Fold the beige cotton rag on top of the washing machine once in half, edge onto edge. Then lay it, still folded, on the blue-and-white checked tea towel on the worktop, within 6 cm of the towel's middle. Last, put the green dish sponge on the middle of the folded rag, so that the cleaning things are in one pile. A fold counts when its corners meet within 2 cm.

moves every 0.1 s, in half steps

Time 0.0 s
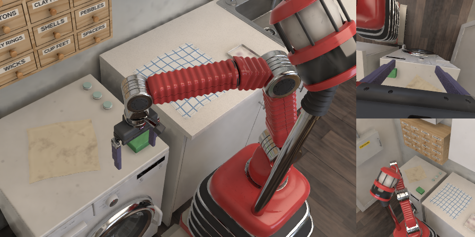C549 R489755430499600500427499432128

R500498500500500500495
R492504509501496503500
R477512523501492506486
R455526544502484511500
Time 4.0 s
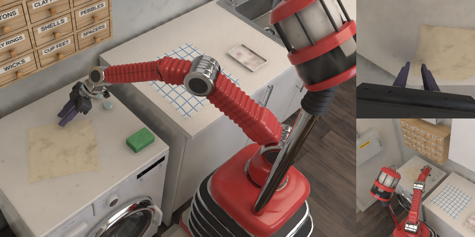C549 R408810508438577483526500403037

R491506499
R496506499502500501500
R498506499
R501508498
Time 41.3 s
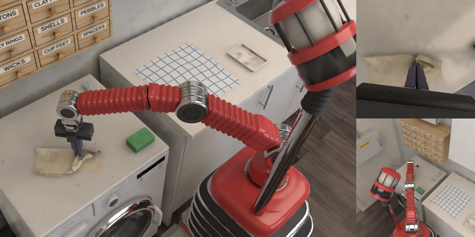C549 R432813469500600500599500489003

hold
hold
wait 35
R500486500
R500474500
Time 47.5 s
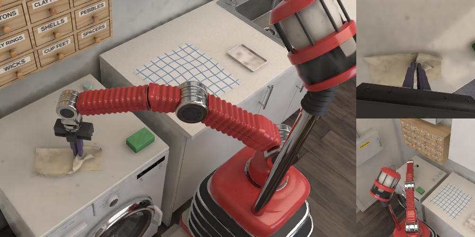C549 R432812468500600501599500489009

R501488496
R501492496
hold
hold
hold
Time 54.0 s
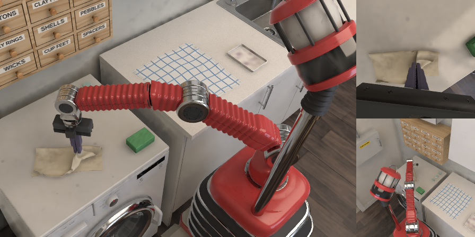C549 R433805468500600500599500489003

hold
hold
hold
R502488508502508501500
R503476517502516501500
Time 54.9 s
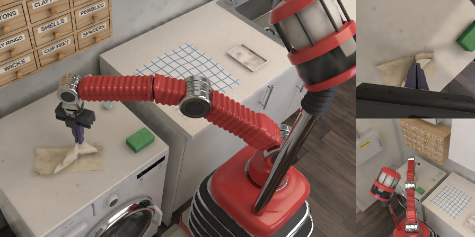C549 R435797474500600500594500467003

R517476524500528500500
R516480518500524500500
R512488511501516498500
R505494503
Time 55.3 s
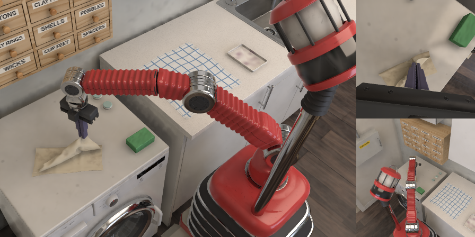C549 R437794477500600500589500454003

hold
hold
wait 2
R499484509499506502500
R496472519501512503500
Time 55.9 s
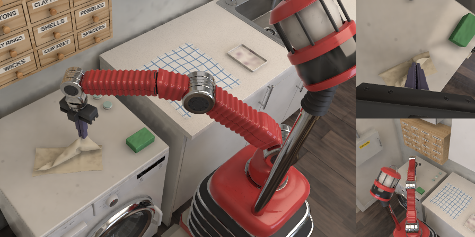C549 R437794478500600500588500453003

R497470529501514503500
R497478529500512500500
R498488521
R499494509500504500500
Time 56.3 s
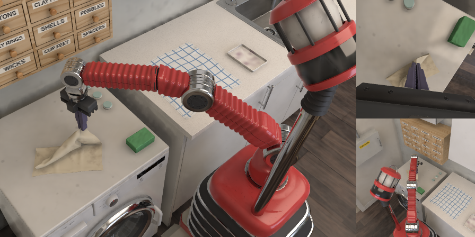C549 R436789483499600500584500446003

hold
hold
R501498498
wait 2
R507498486503508502500
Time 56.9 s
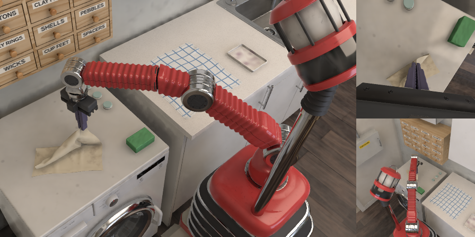C549 R437789483499600500584501445003

R513500470505518506500
R519500455509528508500
R521502451510534510500
R524504454515536513500
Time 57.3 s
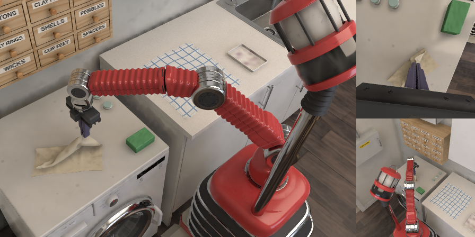C549 R440790474494600507570509430003

R523506463519534515500
R523506467519532515500
R520508470519532515500
R520510470521532515500
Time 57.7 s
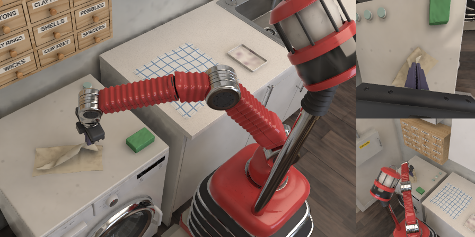C549 R445793468487597523550526418003

R521516469524532514500
R521522469525530512500
R520528470527530511500
R519534472528530509500
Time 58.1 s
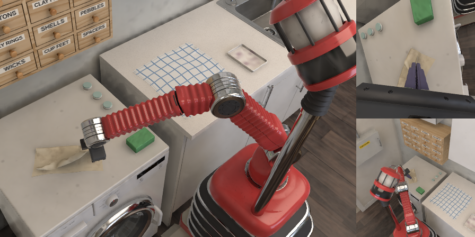C549 R449798462486590542529545415003

R518540474529528508500
R517544478529524508500
R514546483527518506500
R511544491521514505500
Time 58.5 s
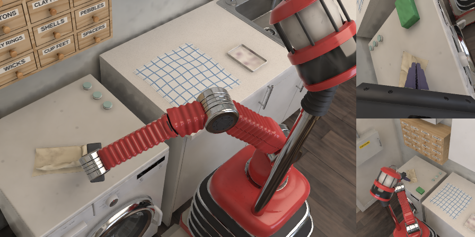C549 R452807458490579560514561422003

R507538497512510503514
R503522502506506502500
hold
R500498500
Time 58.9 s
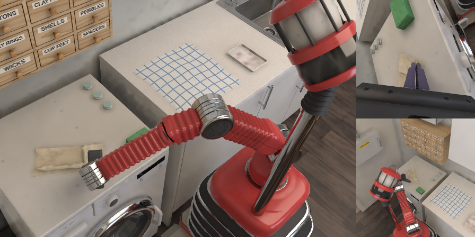C549 R452812458492576564510564424009

hold
hold
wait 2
R502484487
R503468475
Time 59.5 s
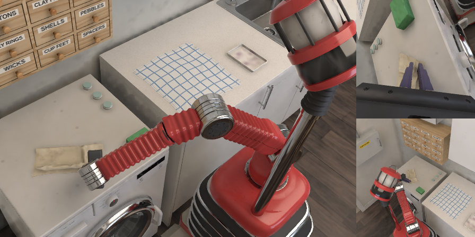C549 R453811457492577564511564424017

R504460469496506502500
R505464475494514505503
R503476488490524508500
R503490499487532508504
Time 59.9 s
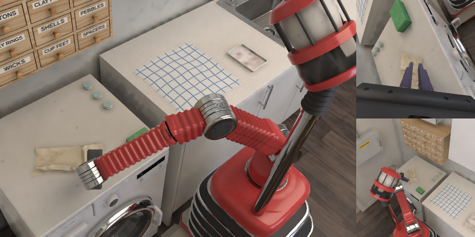C549 R453804452494579561502561421018

R500498507486534510500
R500498507488534511500
R500500507488534511500
R502502508486536510504
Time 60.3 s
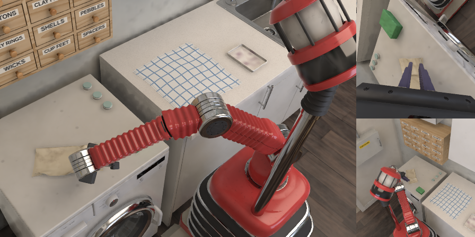C549 R453804453503584554478553418021

R501500506485534511500
R500498507485534511500
R499498504485534511500
R498500506486534510503
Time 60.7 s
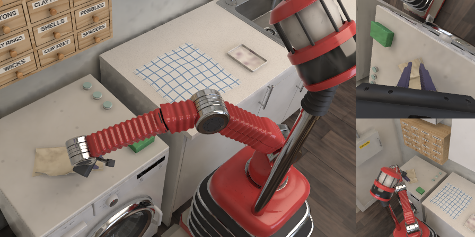C549 R453805455508590543454542422025

R498500506486534510500
R499500504486534510500
R499498504485534511500
R498498503485534511504
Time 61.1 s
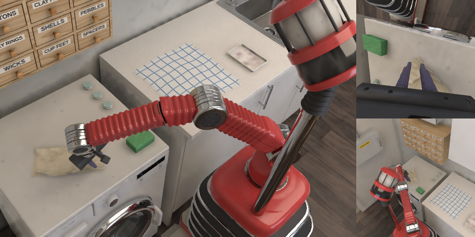C549 R453805456510594532434530432028

R497498505485534511500
R497500505486534510500
R498498506486534510500
R497498505486534510503
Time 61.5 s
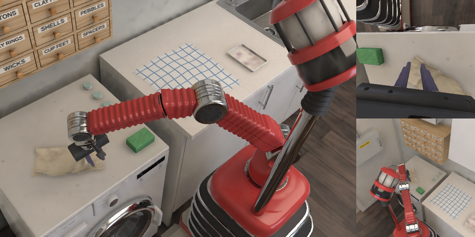C549 R452805457509598520417519447032

R497496505487534513500
R495498507487534513500
R497498505486534510500
R494498508486534510504
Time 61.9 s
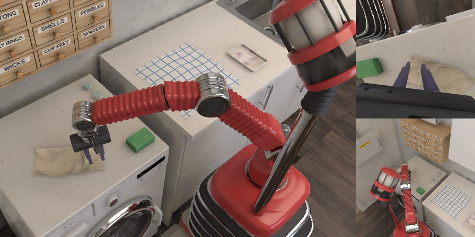C549 R451805458505599509406508468035

R493504514486532510500
R493512522489526509500
R491520528494516505500
R491522530
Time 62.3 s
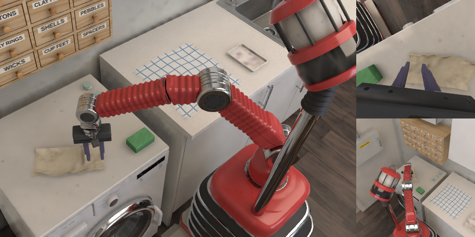C549 R450808462500600501401500485039

R494516523499502502500
hold
hold
hold
hold
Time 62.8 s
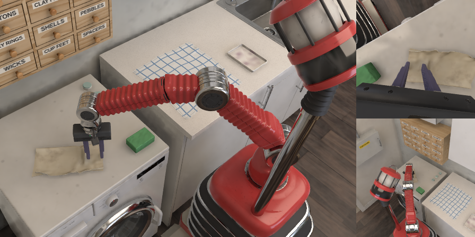C549 R449810465499600500401499486039

R499502497
R499506497
R501510496
R501508496499500497500
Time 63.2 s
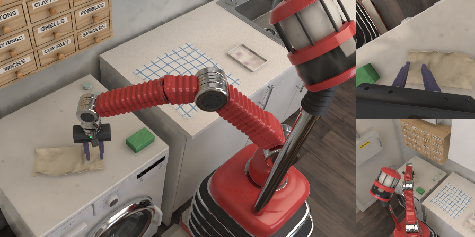C549 R449812464500600500401500486039

R498508496
R498508496
R501508498
R501508498
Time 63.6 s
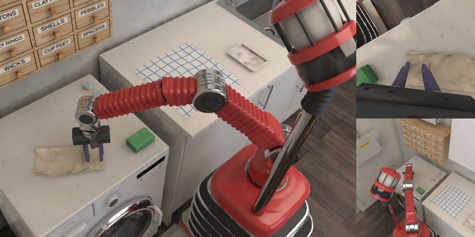C549 R449814464501600500401501486039

R500508500
R500508500
R502508501
R500508500
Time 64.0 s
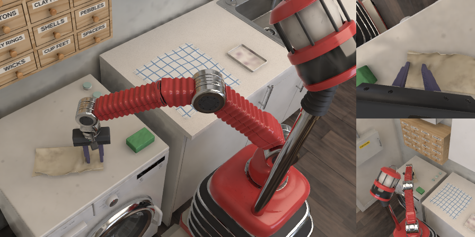C549 R449816464501600500401501486039

R501508498
R500498500
hold
hold
R501498498
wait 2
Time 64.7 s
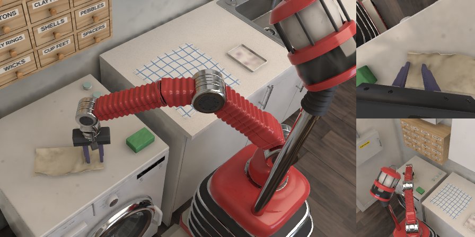C549 R448815464501600500401501486039

R500500500
hold
R498502499502498501490
R496504499
R491504499500500500490
R489502498
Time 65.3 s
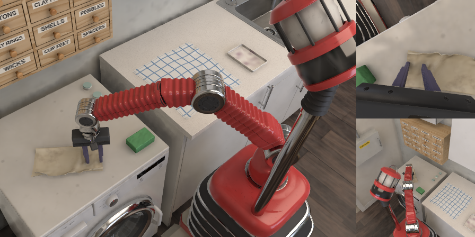C549 R448816464500600500401500486035

R489504498500500500490
R489504498500500500490
R489504498500500500490
R491504499500500500491
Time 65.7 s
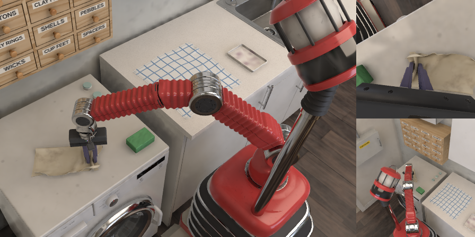C549 R445816463500600500401500486016

R491504499500500500492
R496504499500500500495
R498504499
hold
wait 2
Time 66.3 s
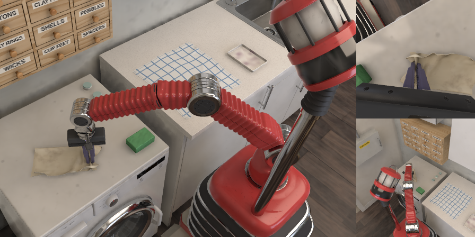C549 R444815463501600500401501486007

R498488499
R497476498
R494458498
R494448498
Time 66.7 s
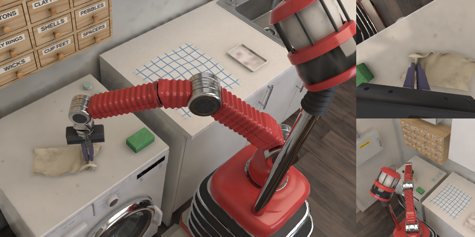C549 R443810463500600500401500486007

R494448498
R496460499
R498478499
hold
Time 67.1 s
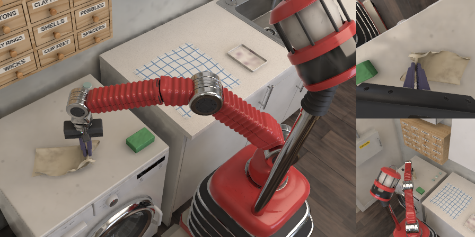C549 R442804463500600500401500486007

hold
hold
hold
R497476501
R493450500
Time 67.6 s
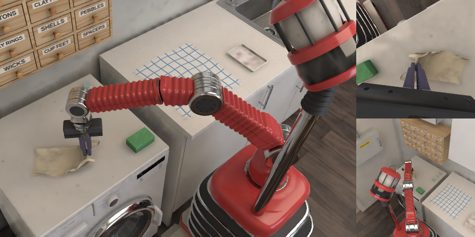C549 R442801463500600500401500486007

R488420499
R491404499500498500500
R494388498500494500500
R497382501500492500500
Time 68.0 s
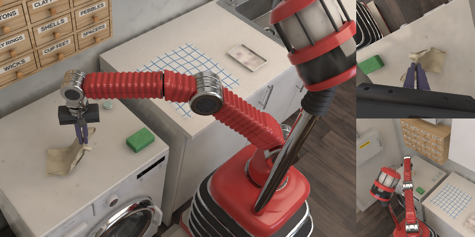C549 R441781463500600500401500483007

R501380503500490500500
R507382507500490500500
R525388520500486500500
R544396535500484500500
